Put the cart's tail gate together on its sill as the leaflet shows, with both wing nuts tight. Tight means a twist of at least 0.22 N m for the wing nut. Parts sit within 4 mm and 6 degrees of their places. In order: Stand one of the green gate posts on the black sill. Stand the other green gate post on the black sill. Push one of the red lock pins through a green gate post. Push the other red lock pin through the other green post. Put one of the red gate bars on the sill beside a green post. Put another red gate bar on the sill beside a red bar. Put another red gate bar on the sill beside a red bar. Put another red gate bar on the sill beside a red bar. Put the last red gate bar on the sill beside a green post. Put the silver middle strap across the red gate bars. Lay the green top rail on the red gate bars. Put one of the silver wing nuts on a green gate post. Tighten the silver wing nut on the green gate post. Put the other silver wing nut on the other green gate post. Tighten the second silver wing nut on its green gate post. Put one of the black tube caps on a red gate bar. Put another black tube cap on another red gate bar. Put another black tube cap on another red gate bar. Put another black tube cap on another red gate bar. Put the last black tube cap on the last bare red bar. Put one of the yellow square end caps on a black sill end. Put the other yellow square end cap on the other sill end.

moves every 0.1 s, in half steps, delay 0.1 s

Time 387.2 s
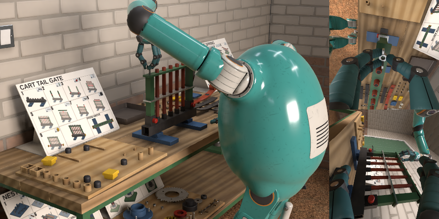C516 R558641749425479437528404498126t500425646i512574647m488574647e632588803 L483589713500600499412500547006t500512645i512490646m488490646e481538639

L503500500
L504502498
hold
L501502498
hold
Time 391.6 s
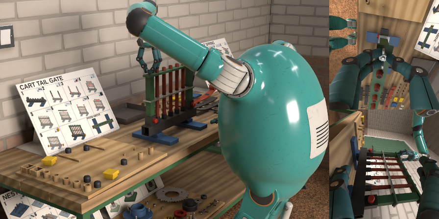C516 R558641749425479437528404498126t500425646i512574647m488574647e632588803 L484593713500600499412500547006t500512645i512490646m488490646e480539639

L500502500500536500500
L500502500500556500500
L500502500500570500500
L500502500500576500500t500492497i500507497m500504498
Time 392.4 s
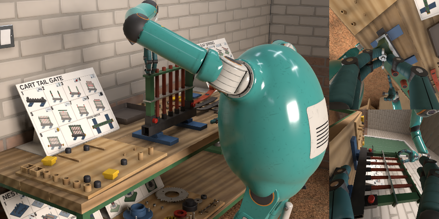C516 R558641749425479437528404498126t500425646i512574647m488574647e632588803 L484593713500600500476500597006t500513646i512489646m488490646e477545639

L500502500500578500500
L501502498500576500500
L500500497499576502500
L498500499499578502500
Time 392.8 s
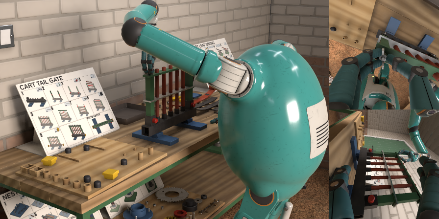C516 R558641749425479437528404498126t500425646i512574647m488574647e632588803 L485593713500600500533500595006t500513645i512490646m488490646e476548640

L500502500498578499500
L500502500498578499500t500492497i500506497m500503499
L500502500500578500500t500493497
L500502497500578500500t500492497
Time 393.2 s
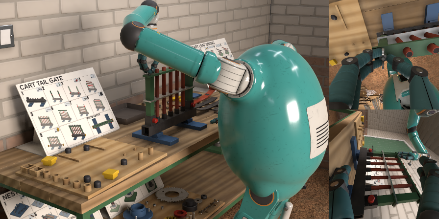C516 R558641749425479437528404498126t500425646i512574647m488574647e632588803 L485593713500600499579501561006t500513645i512490646m488490646e474551641

L500502497500578500500t500491496i500508497m500504498
L498500499500576500500
L498500499500576500500
L498502499500576500500m500504499
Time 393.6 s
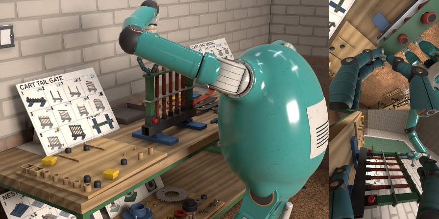C516 R558641749425479437528404498126t500425646i512574647m488574647e632588803 L485593713499600500600501507006t500513645i512489646m488490646e473554641

L498502499498578499500t500494498i500506498m500502500
L500502500498576499500t500493498
L500502500500572500500t500492497i500507497m500503499
L498502499500560500500t500491496i500508497m500504498
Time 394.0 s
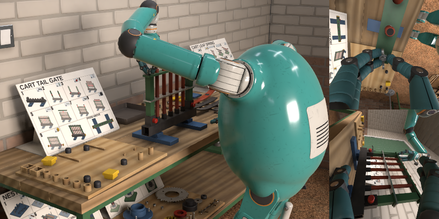C516 R558641749425479437528404498126t500425646i512574647m488574647e632588803 L485593712500600500587500451006t500513645i512489646m488490646e472557642

L498502499500542500500m500505498
L500502500500522500500t500491496
hold
Lt500492497m500503499
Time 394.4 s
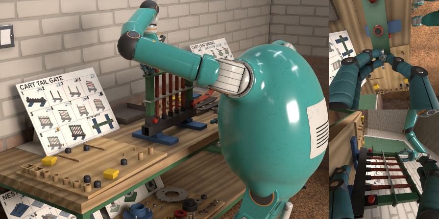C516 R558641749425479437528404498126t500425646i512574647m488574647e632588803 L485593712500600500567500426005t500512645i512489646m488490646e472559643

Lt500491497m500504499
L500500500t500494498i500506498m500503499
Lt500498499i500502499m500501499
Lt500501500i500499500m500499500e503490497
L500502500t500502500i500498500m500498500
Lt500503500i500496500m500496500
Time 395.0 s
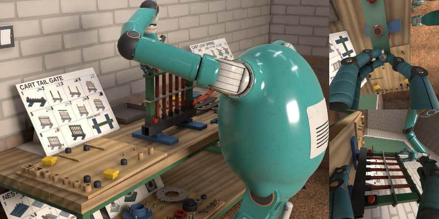C516 R558641749425479437528404498126t500425646i512574647m488574647e632588803 L485593712500600500567500425007t500513645i512488646m488490646e472558643

Lt500504500i500495500m500494500
Lt500505500i500494500m500492500
Lm500494500
hold
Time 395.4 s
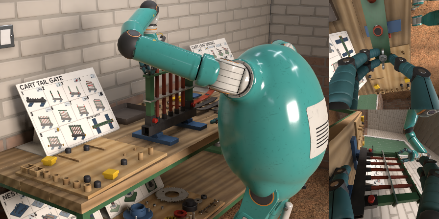C516 R558641749425479437528404498126t500425646i512574647m488574647e632588803 L485593712500600500567500425016t500518646i512484646m488484646e472558642

hold
L497500503t500505500i500495501m500495501
L491498508t500510500i500490501m500490501e503492505
L487496513t500505500i500495500m500495500
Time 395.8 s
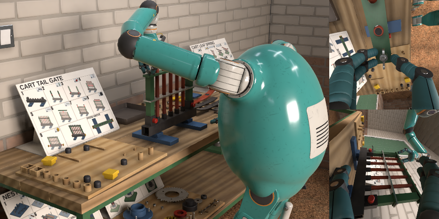C516 R558641749425479437528404498126t500425646i512574647m488574647e632588803 L484593713500600500567500425025t500522646i512479647m488479646e472558642

L485494516t500510500i500490500m500490500e507484511
L483494517t500503500i500497500m500497500
L485494516500498500500t500511500i500489500m500489500e508484509
L484498513500496500500t500519499i500483500m500483500
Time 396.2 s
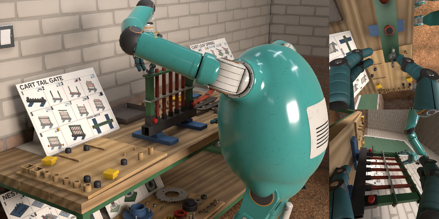C516 R558641749425479437528404498126t500425646i512574647m488574647e632588803 L481592716500600500567500426044t500532646i512471647m488471647e474555645

L483498505500494500500t500522499i500482500m500482500e504486498
L483502496500492500500
L475498493502488501500t500504500
L469496493502486501500t500497500
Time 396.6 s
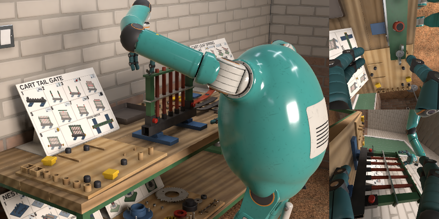C516 R558641749425479438528404498126t500425646i512574647m488574647e632588803 L477592716500600500571500429083t500554645i512454647m488453647e474553645

L466500498500484500500
L468502505500484500500
L476502514500484500500
L484502520500484500500t500497501
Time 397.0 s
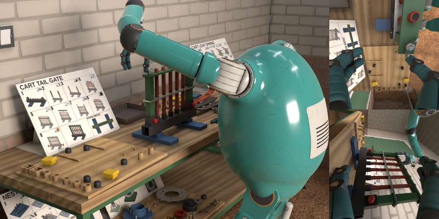C516 R558641749425479437528404498126t500425646i512574647m488574647e632588803 L470592716500600500579500438082t500552645i512452647m488452647e474553644

L491502524500484500500
L499502523500484500500t500496501e509492520
L508500522500484500500t500495500
L516498518502484501500
